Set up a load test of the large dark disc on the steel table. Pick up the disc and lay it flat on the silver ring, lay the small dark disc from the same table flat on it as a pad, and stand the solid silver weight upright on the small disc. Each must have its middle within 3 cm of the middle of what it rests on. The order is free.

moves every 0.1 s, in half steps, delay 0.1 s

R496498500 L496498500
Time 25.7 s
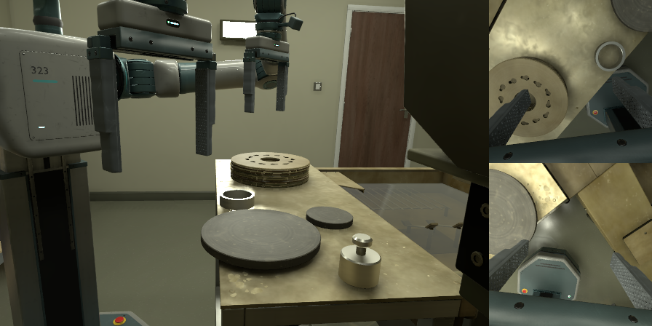C513 R477523349500600500437500422128e400482325 L515513460500600500437500422128e519483536

R497502503501502497500
R497506510505504492494e486504490
R498512518508506486500e472502483
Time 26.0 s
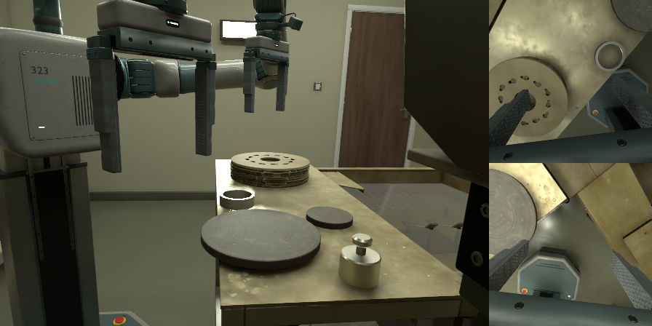C513 R477523349500600500437500422128e400482325 L515513460500600500437500422128e519483536

R496516523510508481495e461498476
R495518527511508479500e456506474
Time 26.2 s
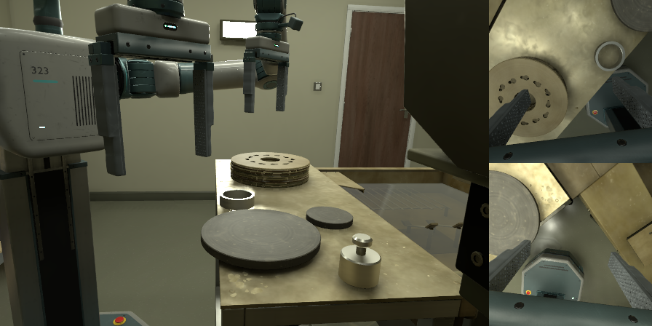C513 R477525351503600502436504423122e397483323 L515513460500600500437500422128e519483536

R494520530512510476496e451520472
R497524531514510475500
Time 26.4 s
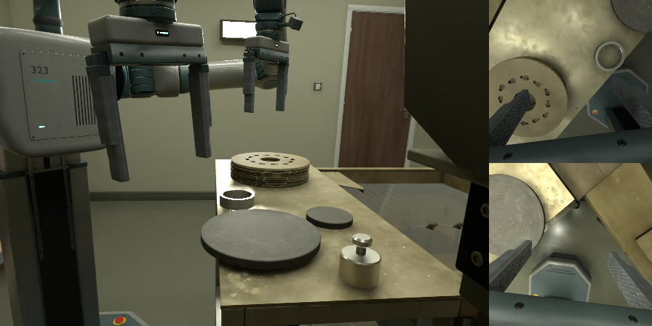C513 R477526353510599505434510425119e394482321 L515513460500600500437500422128e519483537

R499526532515512473495
R500528534518512469500
